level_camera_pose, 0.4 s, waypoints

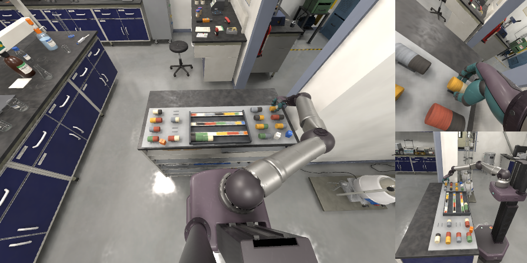R 572 753 648, 0 100 0, -3 0 100, 29, tips 15 25 124, 24 69 125, 6 69 125, -10 41 61, -21 40 55. Base. Camera 793, 0 86 51, 100 0 0
R643688412500600500497500600029t500500500i500500500m500500500r500500500l500500500 B500500500

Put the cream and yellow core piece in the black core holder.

R637674409500600500514500599015t502529490i498485496m499484494r500501496l500500497
